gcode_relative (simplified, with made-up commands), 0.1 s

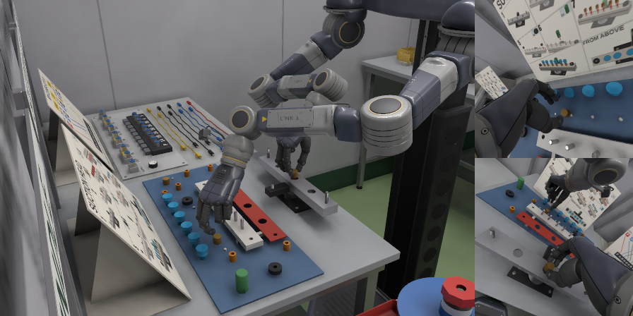R 384 -1 85, 0 0 -100, 100 0 0, 12, tips 15 33 124, 24 61 126, 6 59 124, -10 42 56, -22 42 51. L 653 90 59, 0 0 -100, -87 -50 0, 32, tips 15 -24 124, 24 -70 125, 7 -71 125, -10 -40 66, -21 -39 60. Base. Camera 946 848 625, -38 -81 -45, -90 44 -3

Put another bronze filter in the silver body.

T1 G91 G1 X-0.2 Y-0.2 Z-0.5 A0.0 B0.0 C0.0 S0.2
T1 M100 (thumb) -1.0 0.1 0.1
T2 G91 G1 X0.0 Y0.0 Z0.0 A0.0 B0.0 C0.0 S31.9
